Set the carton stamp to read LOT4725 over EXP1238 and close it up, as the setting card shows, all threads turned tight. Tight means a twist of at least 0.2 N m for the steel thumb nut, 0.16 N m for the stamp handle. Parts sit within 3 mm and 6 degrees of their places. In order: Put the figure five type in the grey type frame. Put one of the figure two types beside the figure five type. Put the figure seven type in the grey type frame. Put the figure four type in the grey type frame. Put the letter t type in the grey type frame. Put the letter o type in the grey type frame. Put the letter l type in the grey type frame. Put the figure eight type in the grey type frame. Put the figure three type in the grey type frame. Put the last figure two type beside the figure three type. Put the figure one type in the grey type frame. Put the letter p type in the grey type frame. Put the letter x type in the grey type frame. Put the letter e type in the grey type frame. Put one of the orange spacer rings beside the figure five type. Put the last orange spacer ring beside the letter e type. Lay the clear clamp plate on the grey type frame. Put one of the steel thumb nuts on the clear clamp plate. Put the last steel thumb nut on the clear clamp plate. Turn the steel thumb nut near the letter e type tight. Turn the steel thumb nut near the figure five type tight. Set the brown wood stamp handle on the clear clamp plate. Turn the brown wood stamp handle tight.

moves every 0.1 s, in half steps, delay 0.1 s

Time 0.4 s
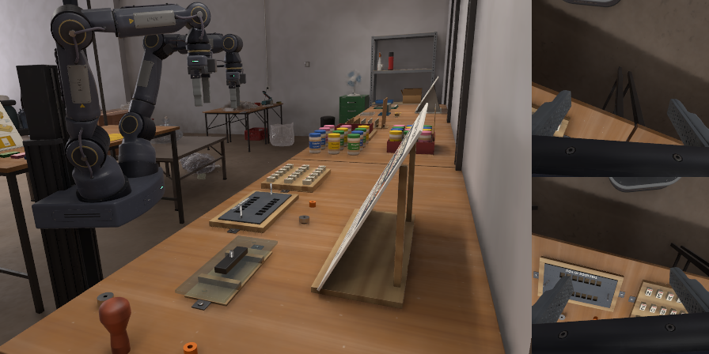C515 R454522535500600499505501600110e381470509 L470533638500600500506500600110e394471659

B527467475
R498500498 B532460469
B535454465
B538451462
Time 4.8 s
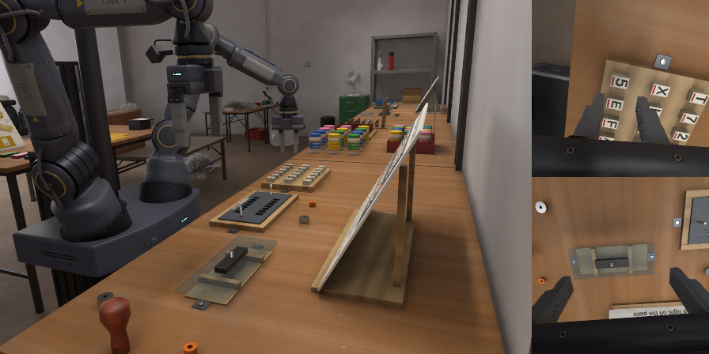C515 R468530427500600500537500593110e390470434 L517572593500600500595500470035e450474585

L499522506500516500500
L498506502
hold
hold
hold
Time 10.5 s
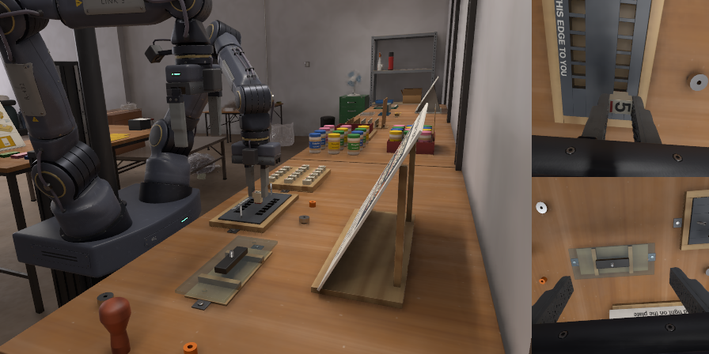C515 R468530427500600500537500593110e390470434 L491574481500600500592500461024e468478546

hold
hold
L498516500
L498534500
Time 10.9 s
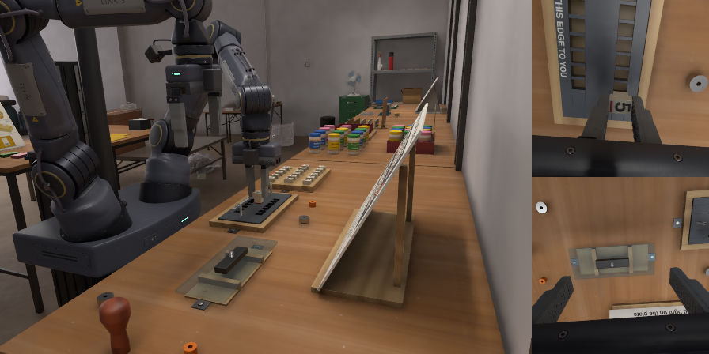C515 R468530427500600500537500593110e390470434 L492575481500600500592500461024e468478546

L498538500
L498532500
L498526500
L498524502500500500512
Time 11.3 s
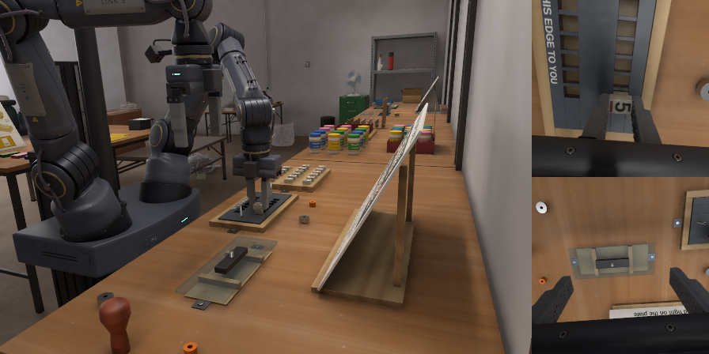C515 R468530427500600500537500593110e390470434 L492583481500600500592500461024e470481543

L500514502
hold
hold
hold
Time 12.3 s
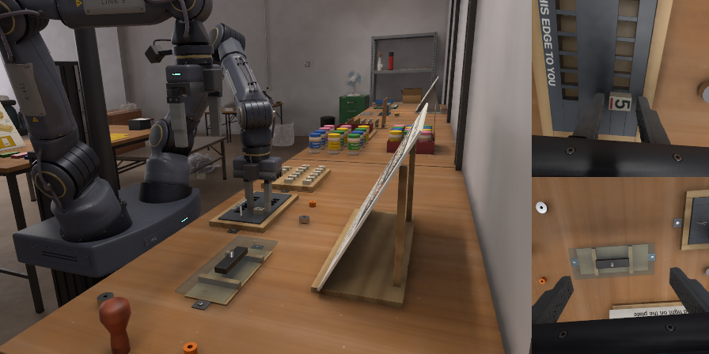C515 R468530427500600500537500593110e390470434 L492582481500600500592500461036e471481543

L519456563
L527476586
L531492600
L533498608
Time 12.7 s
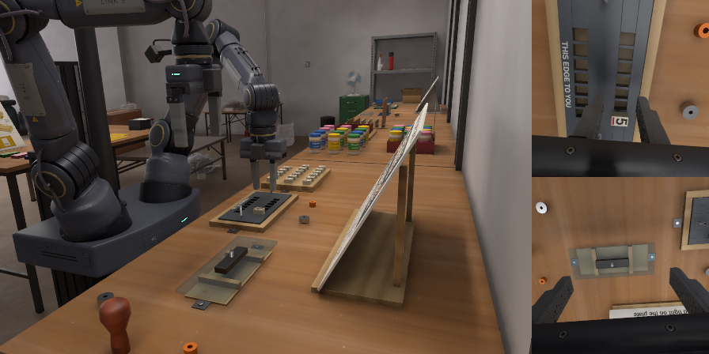C515 R468530427500600500537500593110e390470434 L497574496500600500592500461036e466477555

L533498608
L533498608
L533498606
L533498604
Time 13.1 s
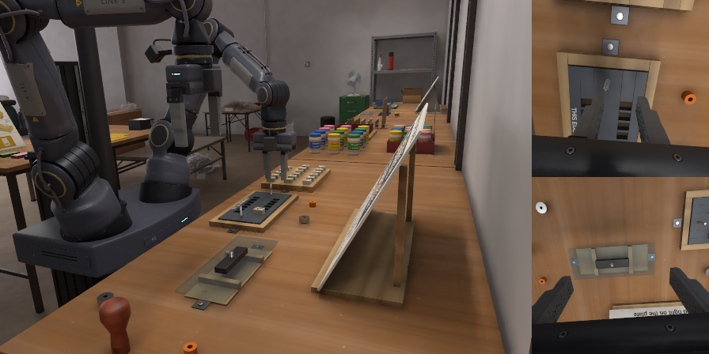C515 R468530427500600500537500593110e390470434 L504574519500600500592500461036e461474569

L533500604
L531504600
L528508590
L517520559
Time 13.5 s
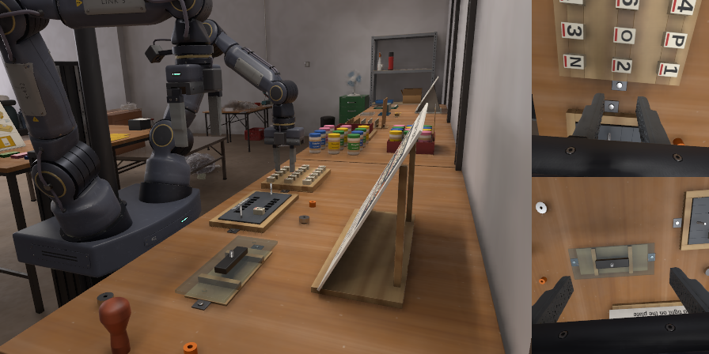C515 R468530427500600500537500593110e390470434 L512574541500600500592500461036e456474577

L509532531
L503524510
hold
hold
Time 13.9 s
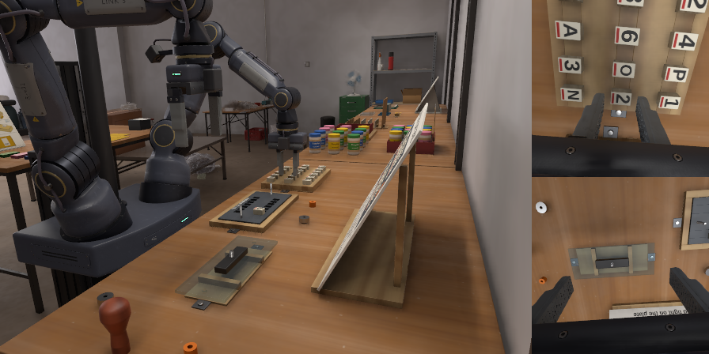C515 R468530427500600500537500593110e390470434 L514580548500600500592500461036e458475579

hold
hold
hold
L498498498
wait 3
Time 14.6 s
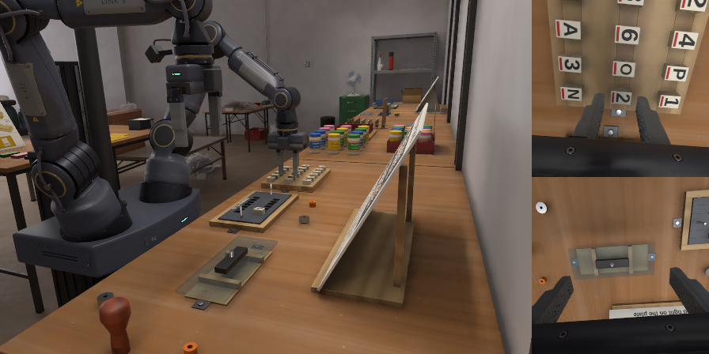C515 R468530427500600500537500593110e390470434 L514579547500600500592500461036e458475578

L498512500
L498524500
L498526500
L498518500
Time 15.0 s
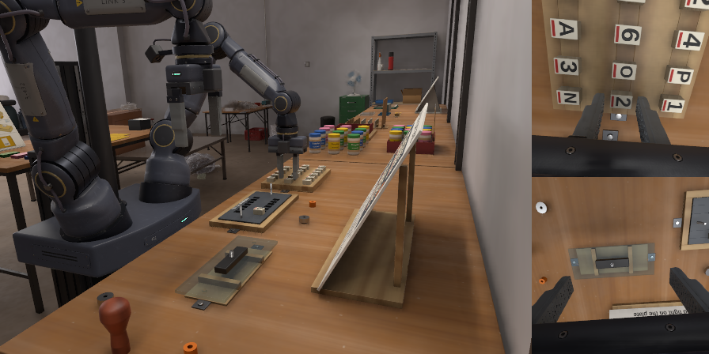C515 R468530427500600500537500593110e390470434 L514583547500600500592500461036e460476578

L498510500
hold
hold
L498498500500498500477
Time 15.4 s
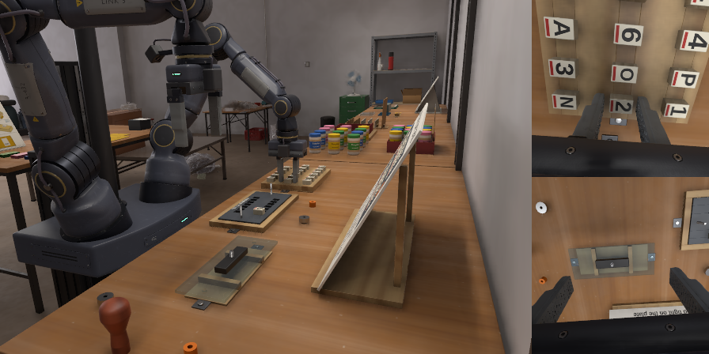C515 R468530427500600500537500593110e390470434 L514585547500600500592500461036e461476578

hold
hold
hold
hold
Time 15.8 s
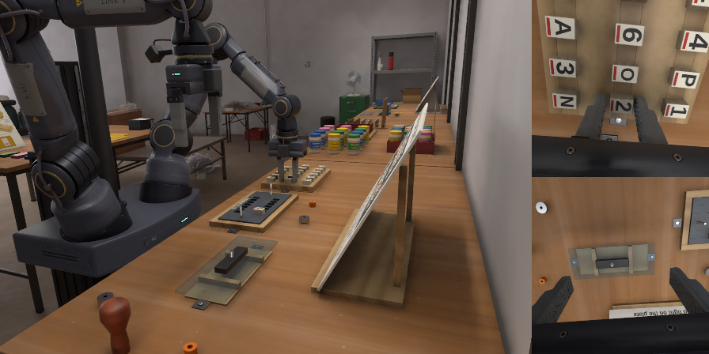C515 R468530427500600500537500593110e390470434 L514585547500600500592500462025e461476578

hold
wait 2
L498470500
L498442498
L490432481
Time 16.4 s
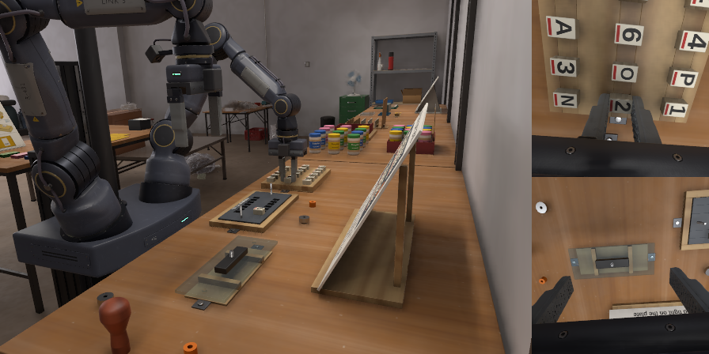C515 R468530427500600500537500593110e390470434 L514583547500600500592500462024e460476578

L484438457
L476462428
L468488408
L465498399
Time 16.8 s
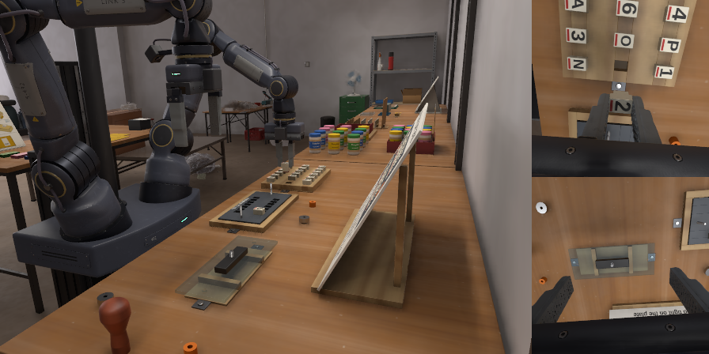C515 R468530427500600500537500593110e390470434 L511571538500600500593500462024e455473577

L465500399
L465500397
L465500399
L465500397
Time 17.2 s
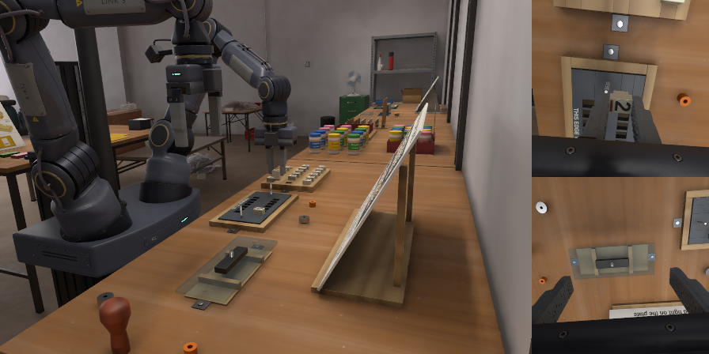C515 R468530427500600500537500593110e390470434 L503571516500600501592500462024e460474569

L465500397
L468504404
L471514416
L481528447
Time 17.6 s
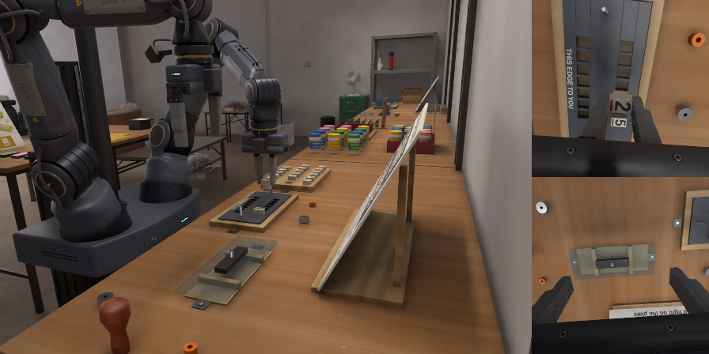C515 R468530427500600500537500593110e390470434 L496571493500600501592501462024e466476556

L490534475
L496522494
hold
L500500502
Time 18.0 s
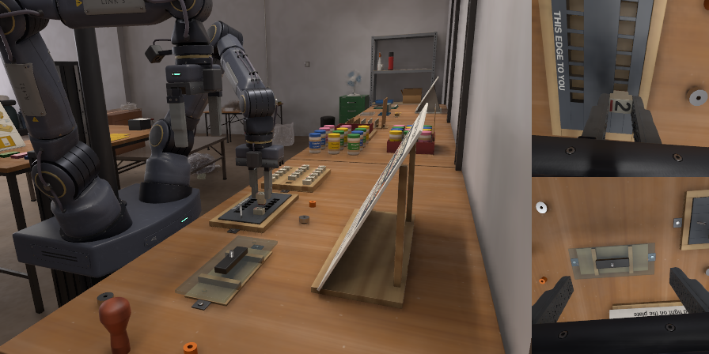C515 R468530427500600500537500593110e390470434 L493577485500600500592500462024e469479548

hold
hold
L498510502
L498522500
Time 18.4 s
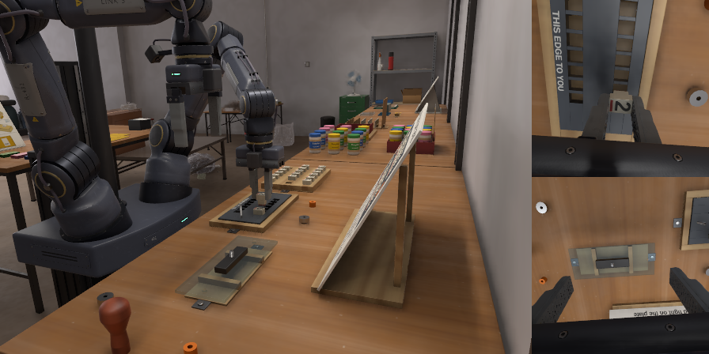C515 R468530427500600500537500593110e390470434 L493577485500600500592500462024e469479548

L498528500
L498528500
L498524502
L498520502500502498512
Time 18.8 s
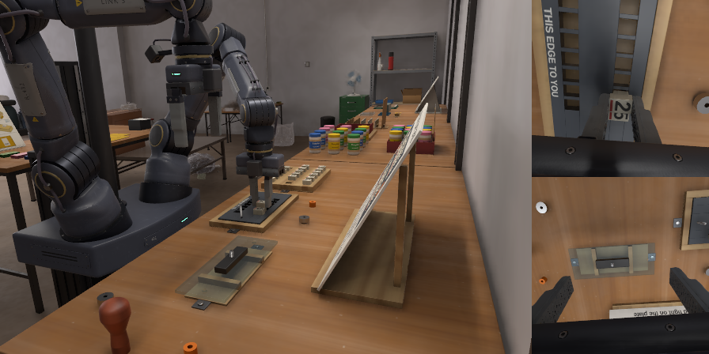C515 R468530427500600500537500593110e390470434 L493583485500600500592500462024e471480546

L498522502
hold
hold
L498522502
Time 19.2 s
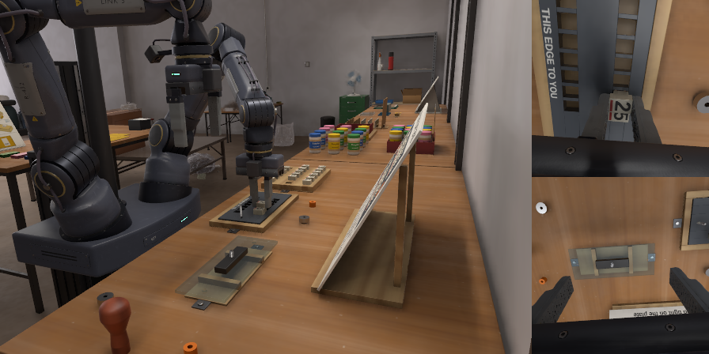C515 R468530427500600500537500593110e390470434 L493583485501600499592499461027e471480546

L496516500500500500500
hold
L498496502
hold
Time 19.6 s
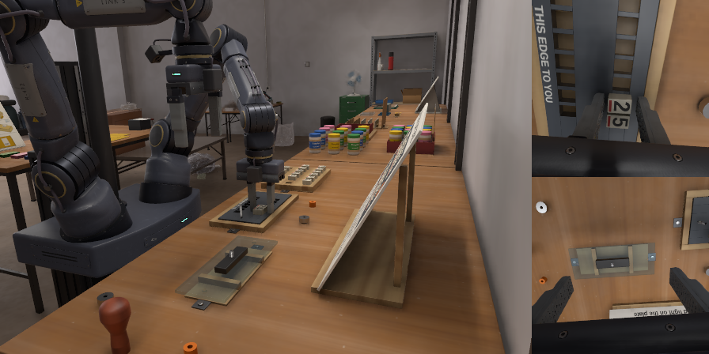C515 R468530427500600500537500593110e390470434 L493586485500600500592500461036e472481545

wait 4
L498498502
hold
hold
hold
L500472504
L503448508
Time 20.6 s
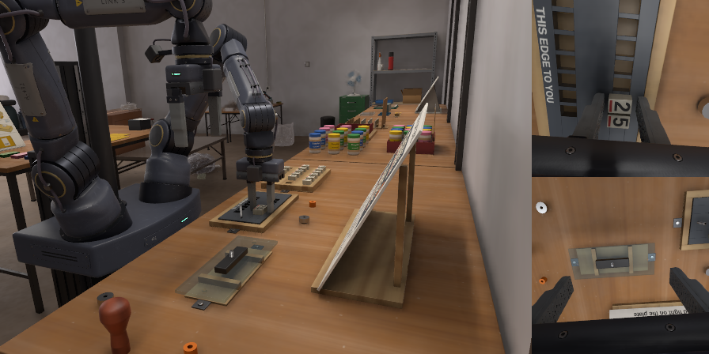C515 R468530427500600500537500593110e390470434 L493586485500600500592500461036e472481545

L512444527
L524456552
L538474573
L546492588
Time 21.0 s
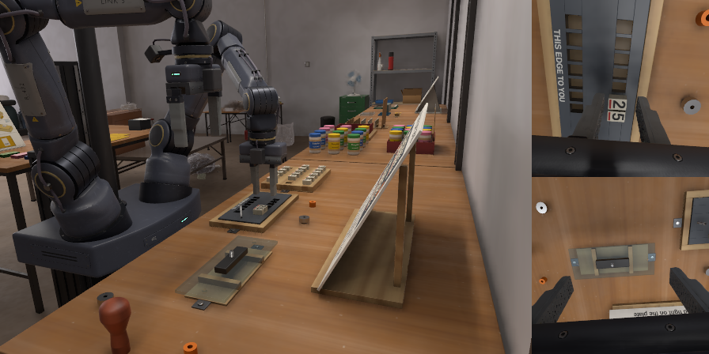C515 R468530427500600500537500593110e390470434 L496575491500600500592500461036e468478554

L548500594
L548498596
L548498594
L548500594
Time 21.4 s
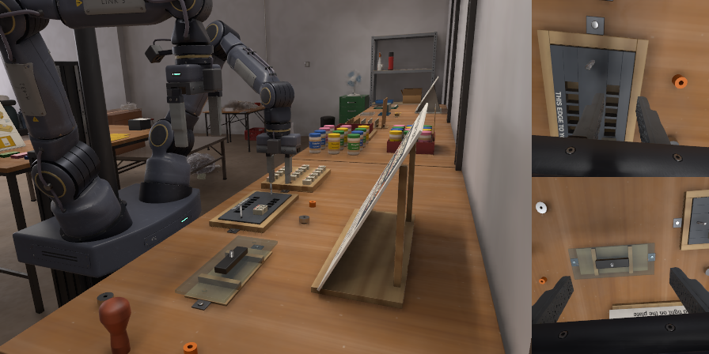C515 R468530427500600500537500593110e390470434 L507574511500600500592500461036e466476565

L548498592
L550498596
L548498594
L548498594
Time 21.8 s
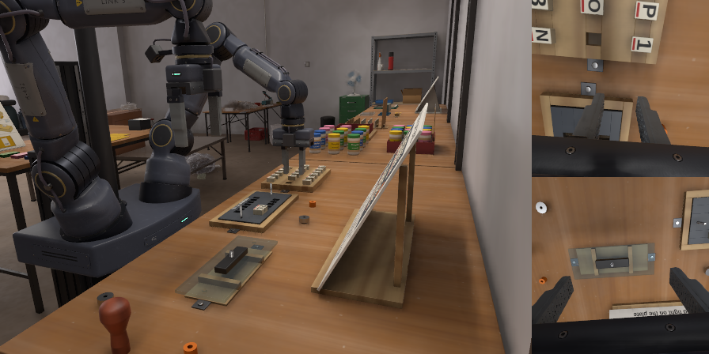C515 R468530427500600500537500593110e390470434 L518574532500600500592500461036e464477573

L548498594
L548500594
L548500592
L548500592
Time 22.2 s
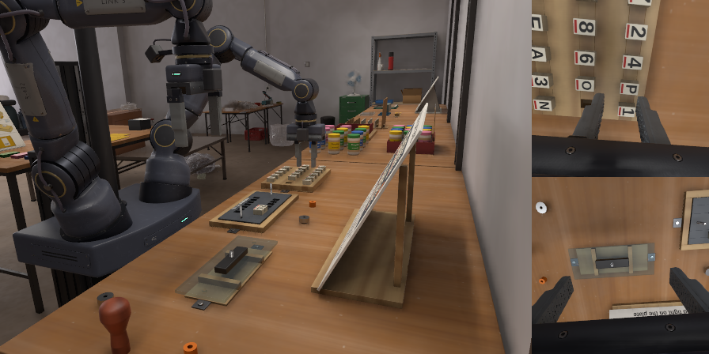C515 R468530427500600500537500593110e390470434 L530574553500600500592500461036e465479579

L546502588
L539508577
L524522550
L512532525
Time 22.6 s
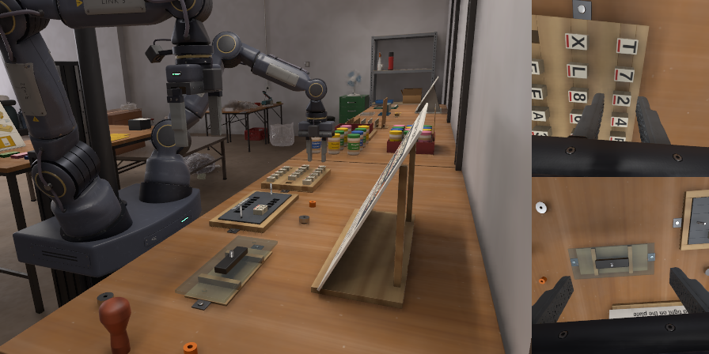C515 R468530427500600500537500593110e390470434 L540575572500600500592500461036e469483583

L503522510
hold
L498498500
hold
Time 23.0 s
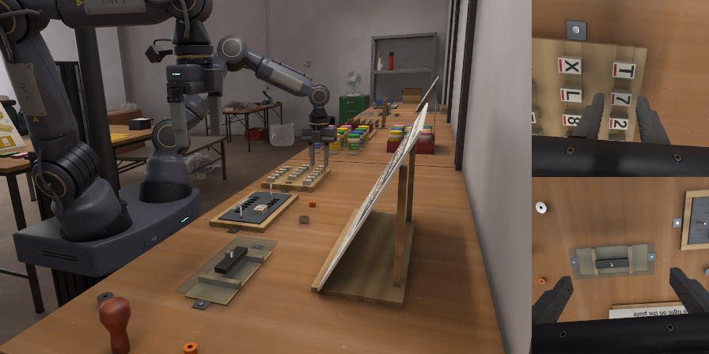C515 R468530427500600500537500593110e390470434 L542580575500600500592500461036e472485584

hold
hold
L498498498
L498498496
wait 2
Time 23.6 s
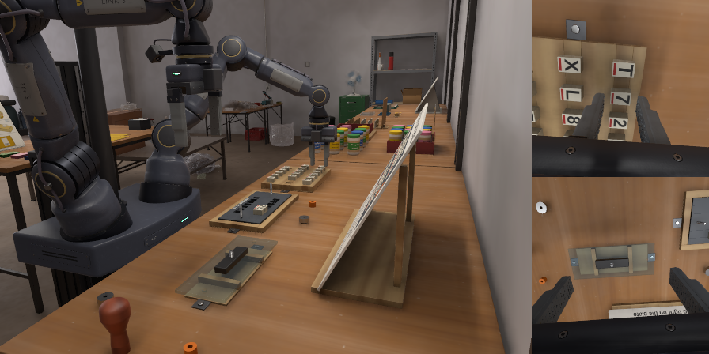C515 R468530427500600500537500593110e390470434 L542580575500600500592500461036e472485584

hold
L498512500
L498524500
L498524502
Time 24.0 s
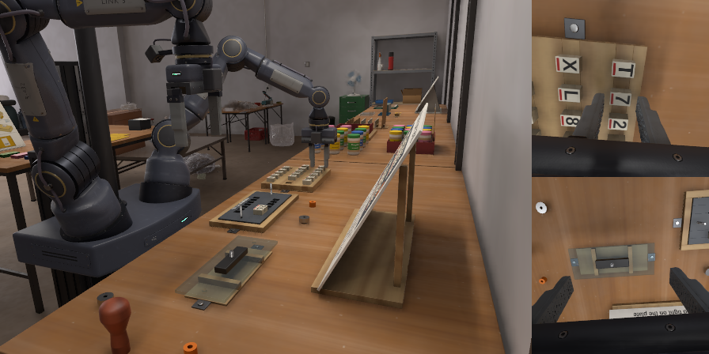C515 R468530427500600500537500593110e390470434 L542582575500600500592500461036e472486584

L498516500
L498510500
L498502500
hold
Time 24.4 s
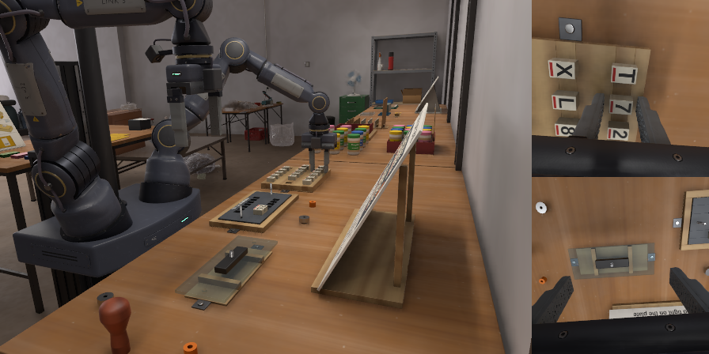C515 R468530427500600500537500593110e390470434 L542585575500600500592500461036e474487584

L498498498500500500477
L498498498
hold
hold
hold
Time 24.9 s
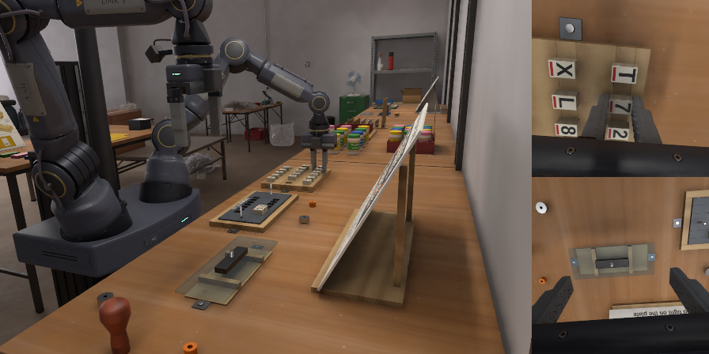C515 R468530427500600500537500593110e390470434 L541585575500600500592500461024e474487584

hold
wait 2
L498472500
L498446498
L489432483
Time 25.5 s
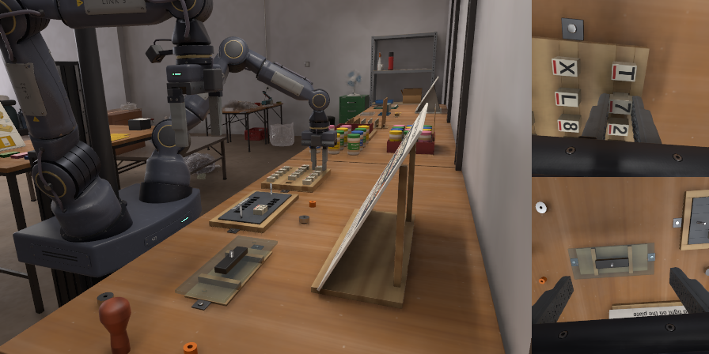C515 R468530427500600500537500593110e390470434 L542581575500600500592500461024e473486584

L479436466
L465458439
L455484418
L448496408
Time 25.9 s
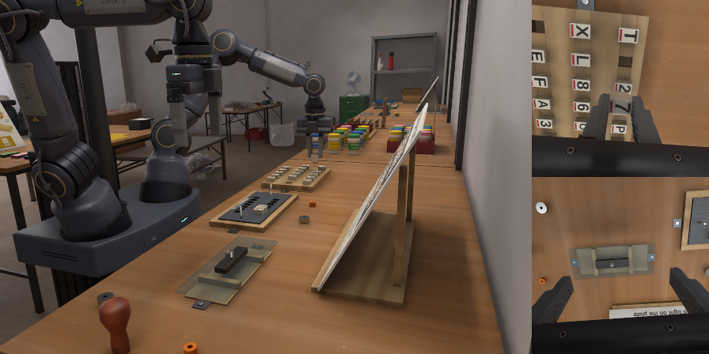C515 R468530427500600500537500593110e390470434 L536571565500600500592500461024e467481582

L448498408
L448500406
L448498408
L448498406
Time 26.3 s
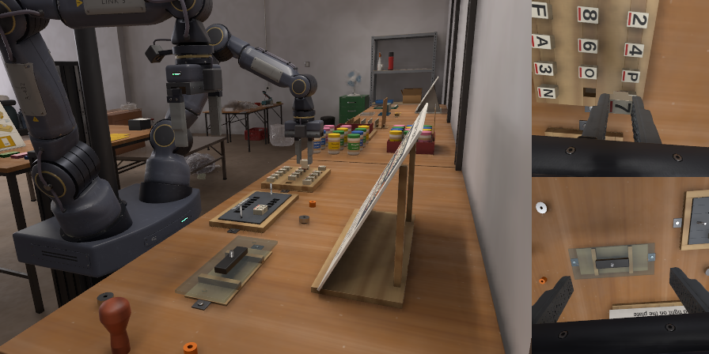C515 R468530427500600500537500593110e390470434 L525571544500600500592500461024e463477578

L448498410
L448500408
L448500408
L448500408
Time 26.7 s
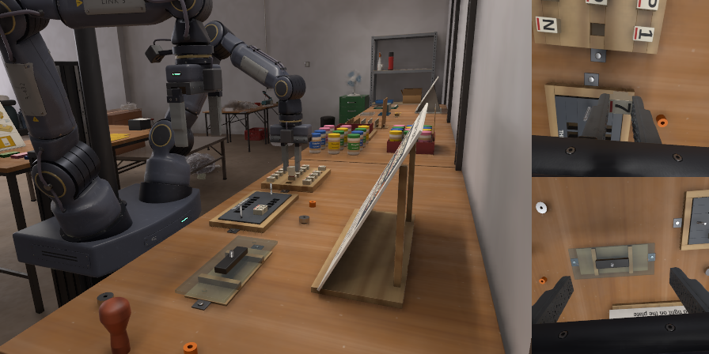C515 R468530427500600500537500593110e390470434 L514571524500600500592500461024e463476572

L448498408
L448498408
L450500412
L455506416
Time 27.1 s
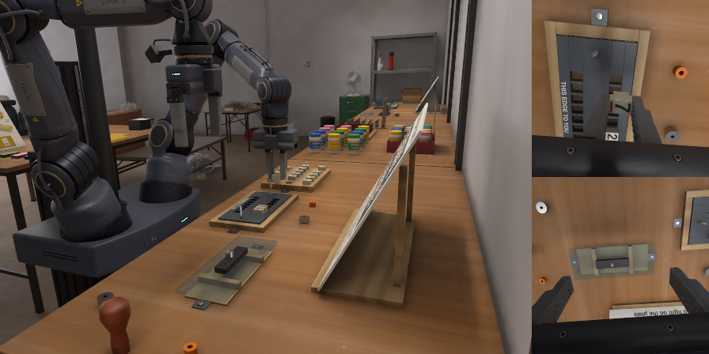C515 R468530427500600500537500593110e390470434 L503571504500600500592500461024e465476563

L460514427
L472526452
L486534479
L494524495
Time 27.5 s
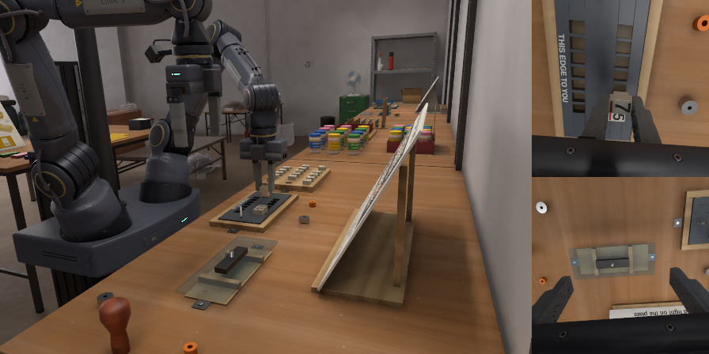C515 R468530427500600500537500593110e390470434 L495575490500600500592500461024e468477553

hold
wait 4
L500500502
hold
hold
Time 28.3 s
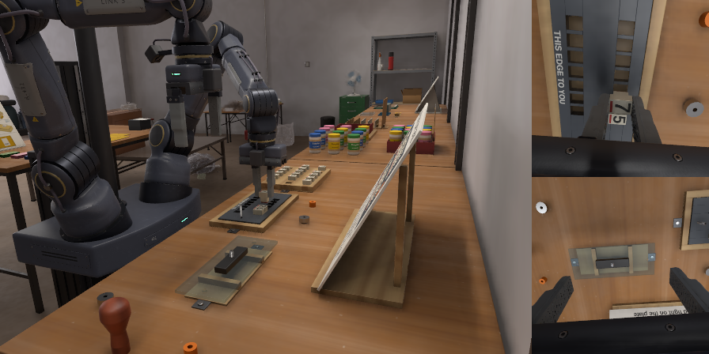C515 R468530427500600500537500593110e390470434 L495577490500600500592500461024e469478552

hold
L498510502
L498522502
L498528502
L500528502
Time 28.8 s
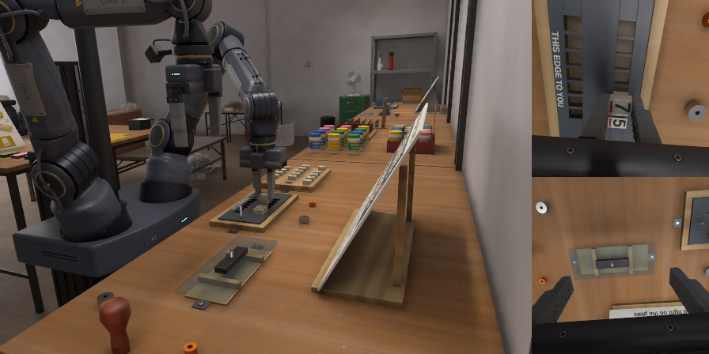C515 R468530427500600500537500593110e390470434 L495580490500600500592500461024e470479551

L500524500
L498518502500500500512
L498508500
hold
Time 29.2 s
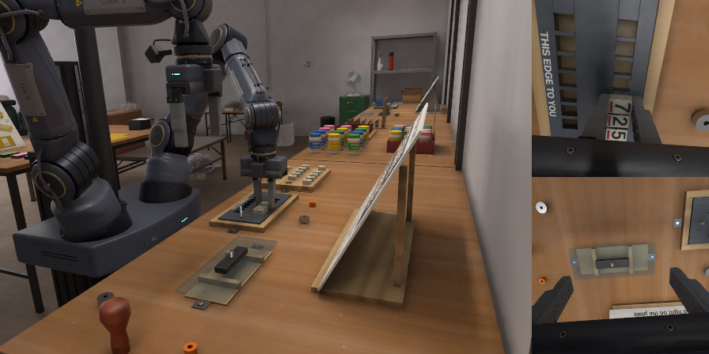C515 R468530427500600500537500593110e390470434 L495585490500600500592500461024e472481549

hold
L498500502
hold
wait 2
L500472502
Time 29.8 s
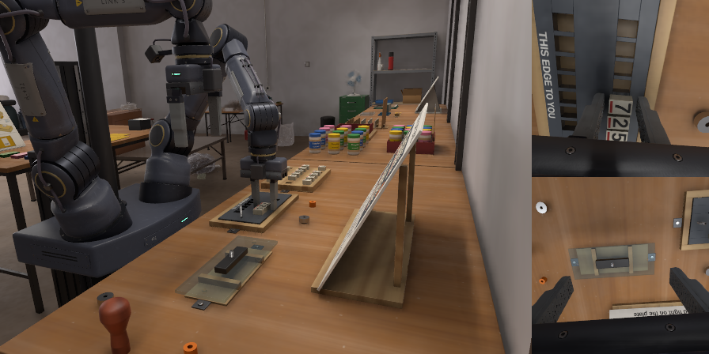C515 R468530427500600500537500593110e390470434 L495586490500600500592500461036e472481549

L503446508
L512442527
L528456552
L542474575
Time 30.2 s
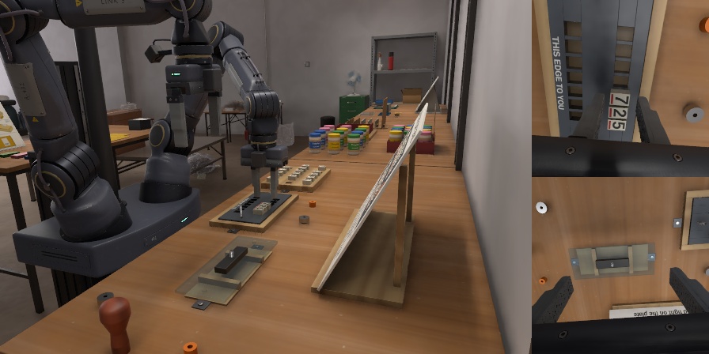C515 R468530427500600500537500593110e390470434 L497577493500600500592500461036e469478554

L550492590
L550500594
L552498596
L552498592
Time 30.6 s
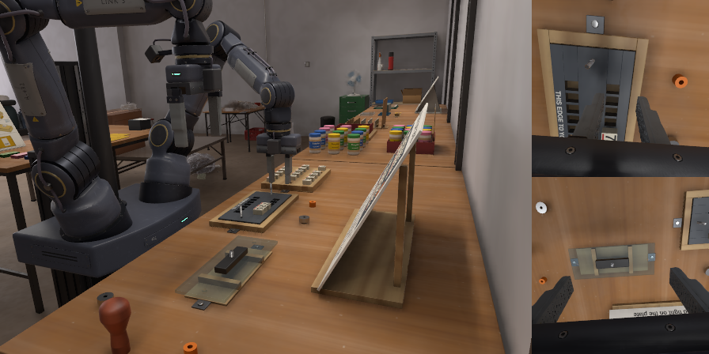C515 R468530427500600500537500593110e390470434 L507574511500600500592500461036e466477565

L552498596
L550498594
L550498592
L550498592
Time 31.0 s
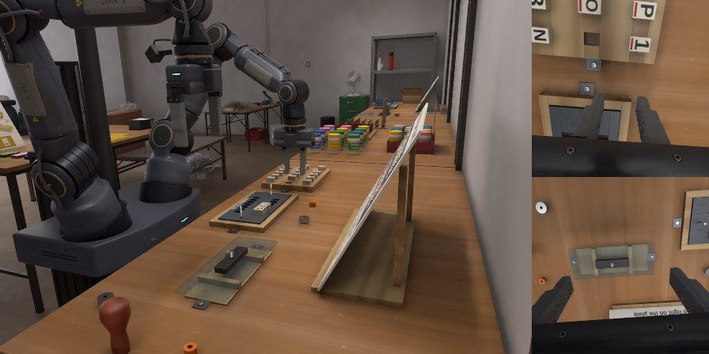C515 R468530427500600500537500593110e390470434 L519574531500600500592500461036e465477573

L552500592
L547504586
L543510577
L526522550
